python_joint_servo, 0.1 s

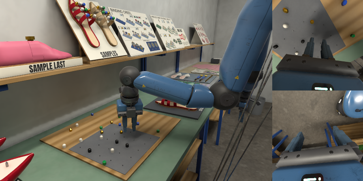R joints 86 0 70 0 -70 -86, 101 -539 680, 0 0 -100, 0 100 0, 94. L joints 21 6 100 10 -102 114, 473 325 884, 12 -13 -98, -73 -68 1, 25. Torso joints 745. Base. Camera 82 894 1243, 51 -81 -28, -85 -53 0
right.servo_j([1.505, 0.002, 1.220, 0.000, -1.223, -1.504])
right.gripper.move(0.094)
left.servo_j([0.364, 0.111, 1.738, 0.171, -1.783, 1.997])
left.gripper.move(0.025)
torso.move(0.745)
base.move(0.000, 0.000, 0.000)

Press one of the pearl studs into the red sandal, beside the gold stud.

left.servo_j([0.467, 0.165, 1.654, 0.162, -1.750, 1.969])
